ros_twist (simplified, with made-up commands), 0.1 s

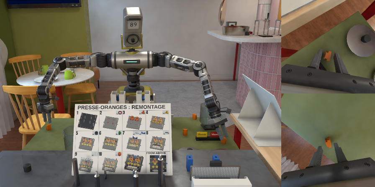R 370 -551 70, 0 0 -100, 54 84 0, 35. L 559 549 45, 37 33 -87, 66 -75 0, 36. Base. Camera 1909 116 762, -95 -3 -31, -3 100 -2

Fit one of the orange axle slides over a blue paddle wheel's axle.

right_twist: {linear: {x: 0.000, y: 0.000, z: 0.000}, angular: {x: 0.00, y: 0.00, z: 0.00}}
right_gripper: {position: 0.035}
left_twist: {linear: {x: -0.006, y: 0.005, z: -0.002}, angular: {x: 0.06, y: -0.06, z: 0.00}}
left_gripper: {position: 0.008}
cmd_vel: {linear: {x: 0.000, y: 0.000}, angular: {z: 0.00}}
